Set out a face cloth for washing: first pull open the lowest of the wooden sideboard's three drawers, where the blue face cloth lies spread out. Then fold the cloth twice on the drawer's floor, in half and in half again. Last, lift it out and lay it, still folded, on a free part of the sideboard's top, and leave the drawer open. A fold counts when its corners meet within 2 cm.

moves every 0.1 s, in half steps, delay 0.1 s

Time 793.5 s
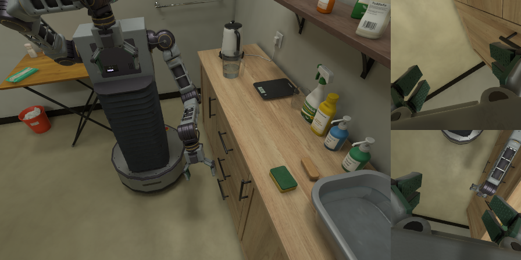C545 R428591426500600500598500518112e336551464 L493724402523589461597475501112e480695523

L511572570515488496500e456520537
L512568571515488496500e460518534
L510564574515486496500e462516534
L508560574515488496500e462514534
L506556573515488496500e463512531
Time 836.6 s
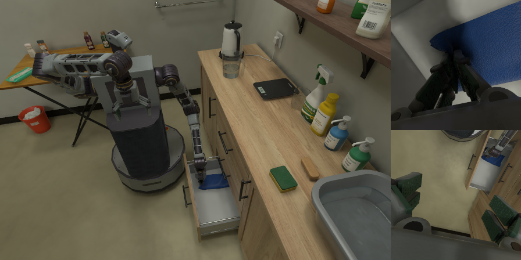C545 R428645426500600500598500518112e337606464 L488862485500600500600500507005e477751569

L513428503
L519420503
L530422502
L538428502
L534444503
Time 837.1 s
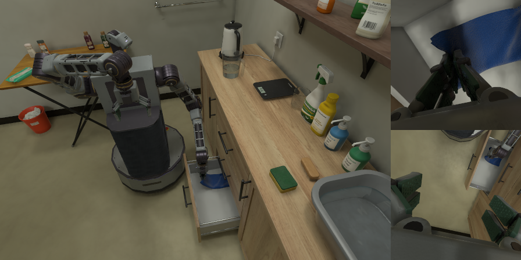C545 R428645426500600500598500518112e336605464 L494844485500600500600500507005e482747576

L526460503
L515476500
hold
hold
hold
hold
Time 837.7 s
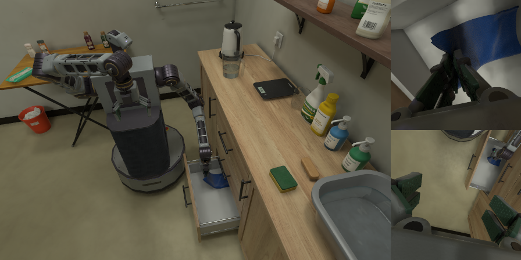C545 R428645426500600500598500518112e336605464 L498838486500600500600500508005e485744579

hold
L519494501499502490500
L540496501500502479500
L561504504504500470500
L575518502505498465500
L580536503504500463500
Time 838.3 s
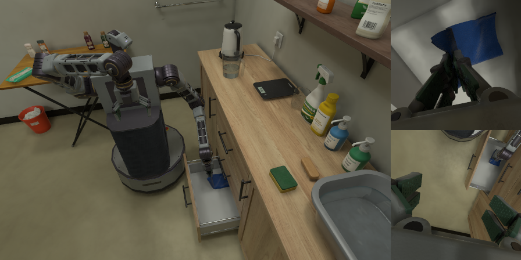C545 R428645426500600500598500518112e336605464 L508839486516599502599484507005e487744578

L573552502503500466500
L561562504501500475500
L549562503
L532552502498502499500
L517538501495500504521
